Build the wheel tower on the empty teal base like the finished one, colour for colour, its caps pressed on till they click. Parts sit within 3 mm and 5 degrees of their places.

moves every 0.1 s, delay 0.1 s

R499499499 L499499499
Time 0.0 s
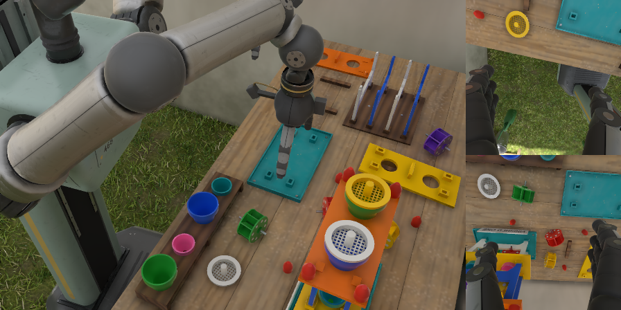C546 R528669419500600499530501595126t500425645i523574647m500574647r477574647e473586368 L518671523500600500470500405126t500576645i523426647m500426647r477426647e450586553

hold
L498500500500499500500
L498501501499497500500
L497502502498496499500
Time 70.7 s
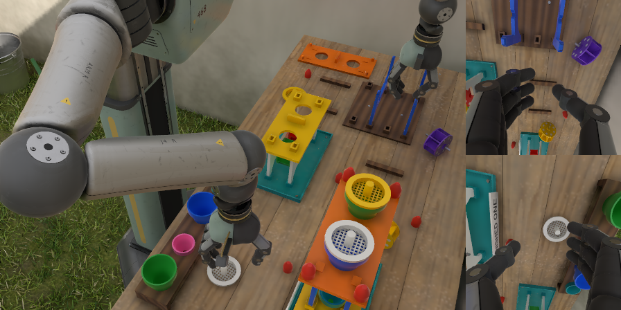C546 R500699373500600500401500517065t500458644i523541646m500541646r477541646e447594335 L609684483499600500591501459024t500522645i523480646m500480646r477480646e585578544

hold
hold
L500499500
hold
L499500500
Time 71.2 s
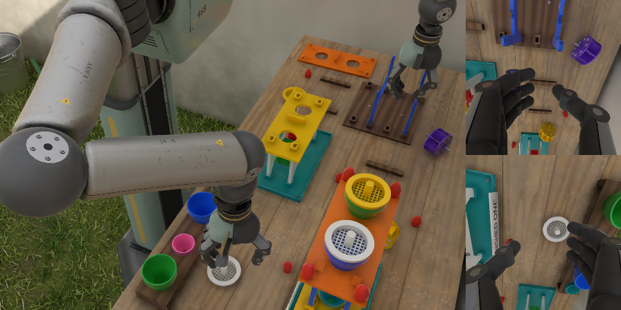C546 R500699373500600500401500517065t500458644i523541646m500541646r477541646e447594335 L609684483499600500591501459024t500522645i523480646m500480646r477480646e585578544

hold
hold
hold
B497502500
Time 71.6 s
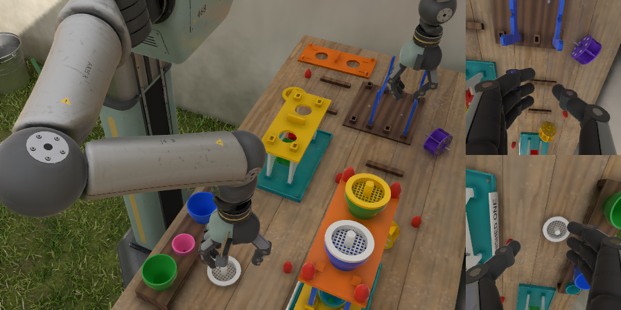C546 R500699373500600500401500517065t500458644i523541646m500541646r477541646e447594335 L609684483499600500591501459024t500522645i523480646m500480646r477480646e585578543

B488509500
B475518500
R498497504499500500500 B464527499
B458532500
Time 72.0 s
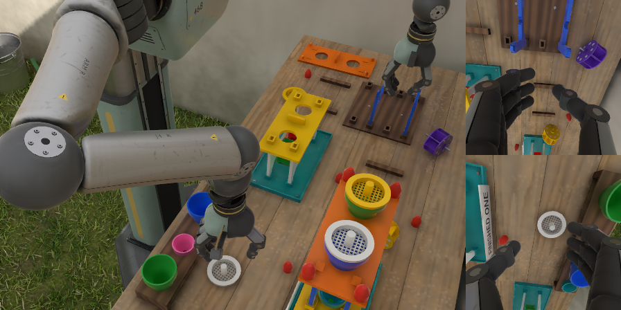C546 R497700377500600501402499517065t500458644i523541646m500541646r477541647e444594341 L607685487499600501591502459024t500522645i523480646m500480646r477480646e582578549

R498497504 B456533500
B459530500
B466525499
B478516500
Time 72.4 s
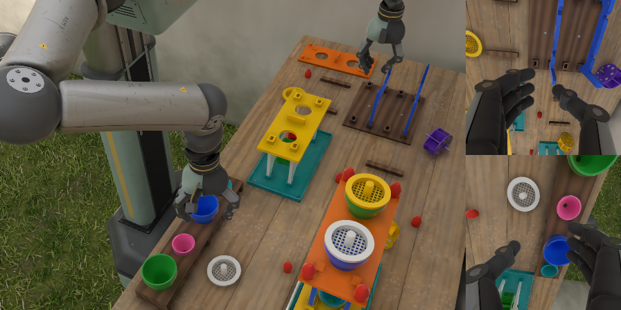C546 R485699400500600499402500517065t500458644i523541646m500541646r477541646e433594362 L595684510499600499591501459024t500522645i523480646m500480646r477480646e571578570

B491506500
hold
hold
hold
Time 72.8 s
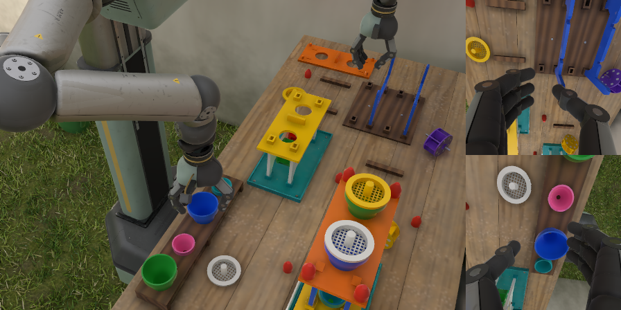C546 R482700405500600500402500517065t500458644i523541646m500541646r477541646e430594368 L592685515499600500591501459024t500522645i523480646m500480646r477480646e568579575

hold
hold
hold
hold
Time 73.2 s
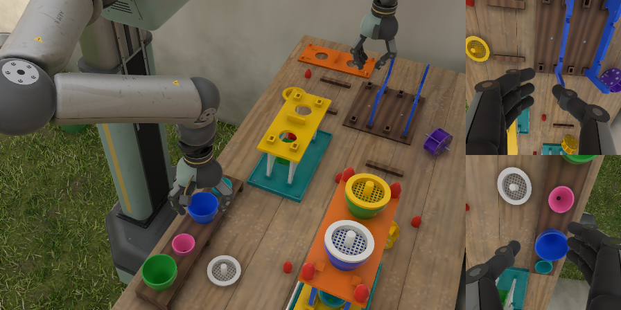C546 R482699405500600500402500517065t500458644i523541646m500541646r477541647e429594368 L592684515499600500591501459024t500522645i523480646m500480646r477480646e568578576

hold
hold
R493503496
R485506491
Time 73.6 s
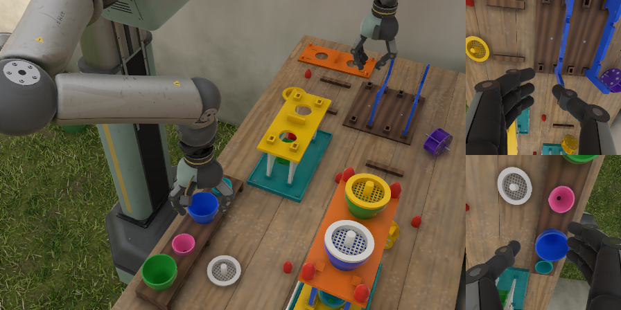C546 R482700405500600500401500517065t500458644i523541646m500541646r477541646e429594368 L592685515499600500591501459024t500522645i523480646m500480646r477480646e568578576

R480509486
R478512482
R479514483
R482515487
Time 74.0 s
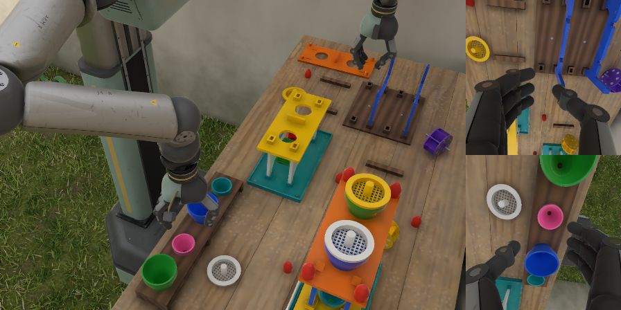C546 R473705398500600500402500517065t500458644i523541646m500541646r477541647e418596369 L592684515499600500591501459024t500522645i523480646m500480646r477480646e568578576

R490516492499501500500
R496516498e503507500
R499509501
hold
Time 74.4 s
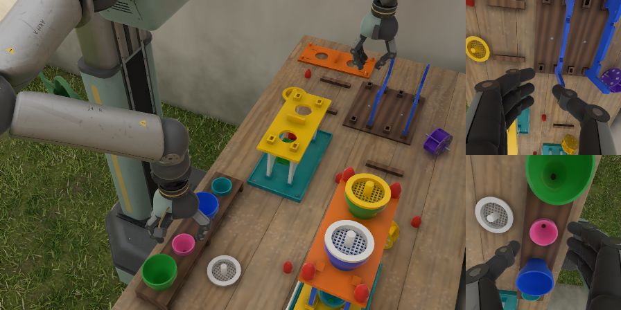C546 R470712395499600500402499518065t500458644i523541646m500541646r477541647e414599370 L592684515499600500591501459024t500522645i523480646m500480646r477480646e568578576

R500499501500500500500
R500499501
hold
hold
hold
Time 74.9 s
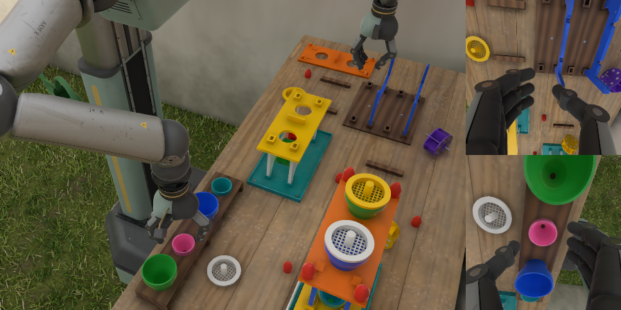C546 R470712395499600500402499518065t500458644i523541646m500541646r477541647e414599370 L592684515499600500591501459024t500522645i523480646m500480646r477480646e568578576

R500506501
R500514502
R500517502
R499516501
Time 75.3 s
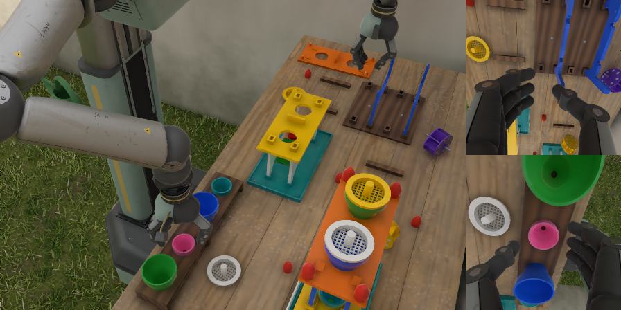C546 R470716396499600500402499518065t500458644i523541646m500541646r477541647e416600370 L592684515499600500591501459024t500522645i523480646m500480646r477480646e568578576

R499513501
R499510501
hold
hold
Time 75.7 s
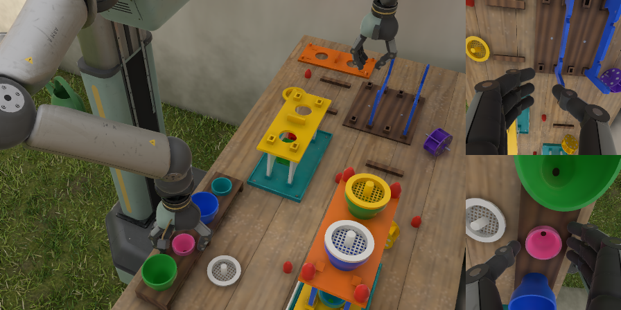C546 R470722395499600500402499518065t500458644i523541646m500541646r477541646e419602369 L592684515499600500591501459024t500522645i523480646m500480646r477480646e568578576

R500499501
hold
Rt500502500i500498500m500498500r500498500
Rt500505500i500495500m500495500r500495500
Rt500505501
Rt500505500i500495500m500495500r500495500
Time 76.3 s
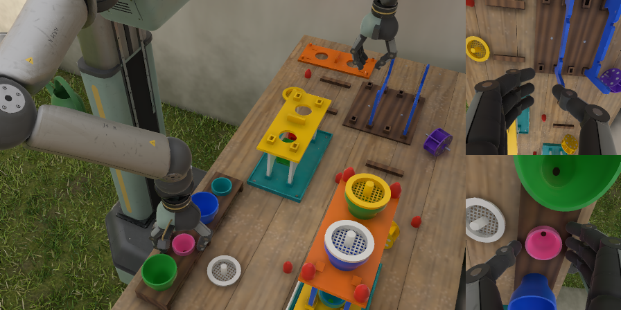C546 R470722396499600500402499518060t500460644i523538646m500538647r477538647e420602369 L592684515499600500591501459024t500522645i523480646m500480646r477480646e568578576

Rt500505500i500495500m500495500r500495500
Rt500505500i500495500m500495500r500495500
Rt500505500i500495500m500495500r500495500
Rt500505500i500495500m500495500r500495500
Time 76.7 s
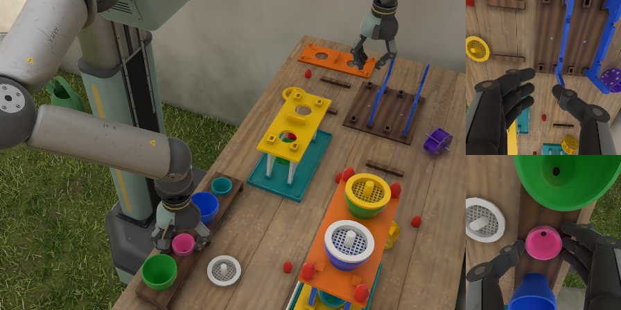C546 R470722396499600500402499518050t500466645i523533647m500533647r477533647e420602369 L592684515499600500591501459024t500522645i523480646m500480646r477480646e568578576

Rt500499500i500495500m500499500r500495500
Rt500499500i500495500m500501500r500495500
Ri500495500r500495500
Ri500495500r500495500
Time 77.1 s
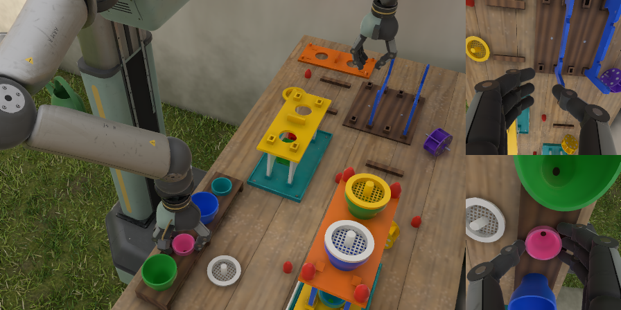C546 R470722396499600500402499518049t500466645i523527647m500533647r477527647e420602369 L592684515499600500591501459024t500522645i523480646m500480646r477480646e568578576

Ri500495500m500499500r500495500
Ri500495500r500495500
Ri500495500r500501500
Ri500495500r500501500
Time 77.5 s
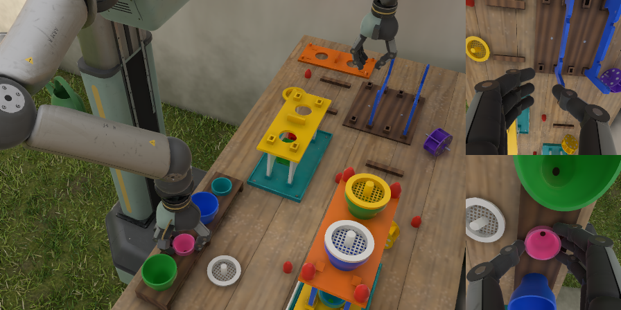C546 R470722396499600500402499518050t500465645i523522647m500532647r477523647e420602369 L592684515499600500591501459024t500522645i523480646m500480646r477480646e568578576

Rt500506499i500498499m500497499r500496499
Rt500520495i500492497m500490498r500488497
Rt500531489i500486494m500484496r500482494
Rt500533487i500485494m500482495r500481493
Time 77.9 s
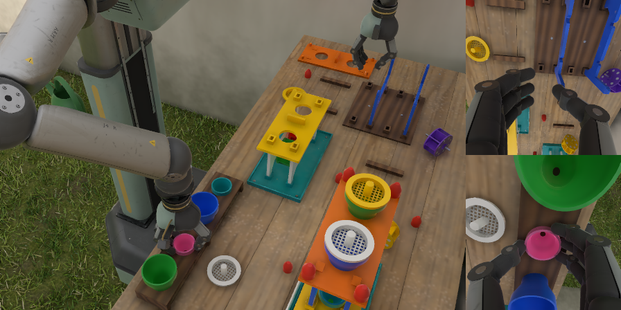C546 R470722396499600500402499518045t500468644i523519646m500531646r477523647e420602369 L592684515499600500591501459024t500522645i523480646m500480646r477480646e568578576

R499498501t500533487i500484494m500481495r500479493
R499490501t500532488
R500480501m500480495
R501470502i500485495
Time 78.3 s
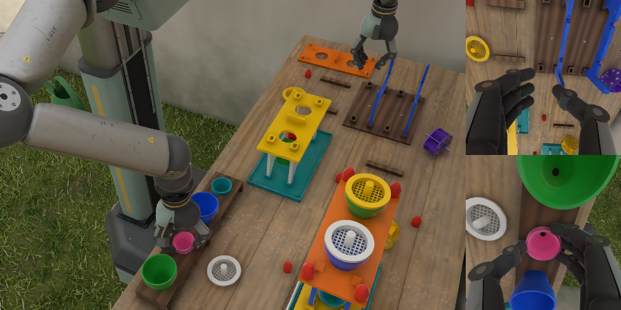C546 R470719396499600500402499518044t500469644i523518646m500531646r477523647e418602369 L592684515499600500591501459024t500522645i523480646m500480646r477480646e568578576

R503463505501500500500
R510461514
R519464523
R527471531
